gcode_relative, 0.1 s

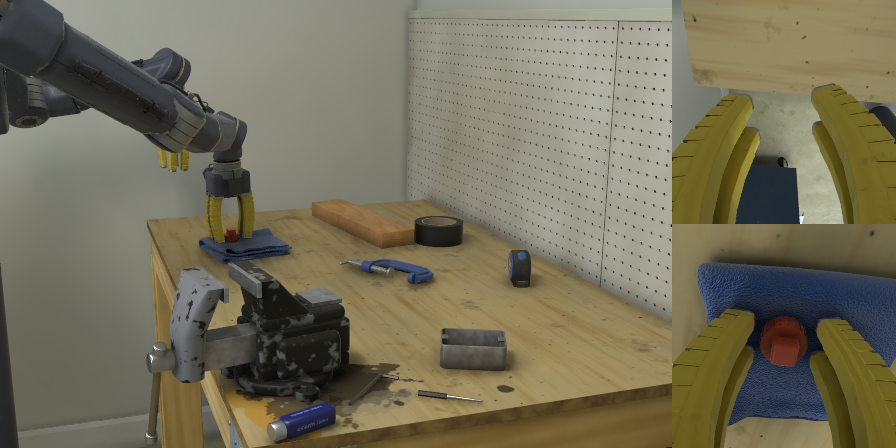R 603 219 31, 4 3 -100, 100 -1 4, 45. L 553 458 161, 0 0 -100, 1 -100 0, 43. Camera -116 -1592 531, 47 85 -24, 88 -48 -1

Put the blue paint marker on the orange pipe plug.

T1 G91 G1 X0.0 Y0.0 Z9.0 A0.0 B0.0 C0.0 S44.1
T2 G91 G1 X0.0 Y0.0 Z0.0 A0.0 B0.0 C0.0 S41.7
